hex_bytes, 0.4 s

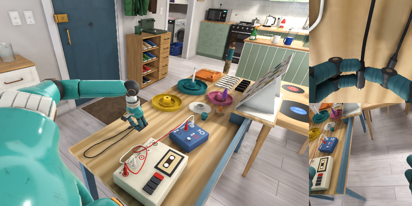R 251 174 34, 34 59 73, 81 22 -55, 126, tips 0 -75 146, 12 74 147, -12 74 147. L -66 566 682, 8 99 11, -79 0 61, 5, tips 0 13 129, 12 -8 130, -12 -11 131. Base. Camera 607, 2 52 85, 100 -4 0

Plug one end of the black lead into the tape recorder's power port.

8008008008008008000008008008008008008008008008007D47F06BB82E8BB774FFF800800800800800800800800800800800800
